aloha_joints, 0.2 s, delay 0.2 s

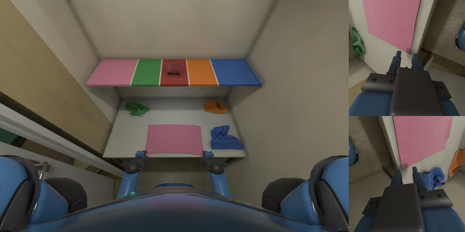R joints -1 -32 117 -1 -50 -89, 357 -215 869, 57 0 -82, 82 0 57, 31. L joints -1 -32 117 -1 -50 -88, 359 211 871, 57 0 -82, -82 0 -57, 32. Torso joints 781. Base. Head 0 54. Camera 102 0 1697, 58 0 -81, 0 -100 0
[-0.025, -0.560, 2.046, -0.016, -0.877, -1.537, 0.34, -0.014, -0.564, 2.043, -0.017, -0.873, -1.549, 0.33, 0.781, 0.000, 0.000, 0.000, 0.001, 0.948]

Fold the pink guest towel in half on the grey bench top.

[-0.024, -0.430, 2.193, -0.008, -1.307, -1.545, 0.42, -0.007, -0.432, 2.184, -0.008, -1.298, -1.564, 0.43, 0.781, 0.000, 0.000, 0.000, 0.001, 0.948]
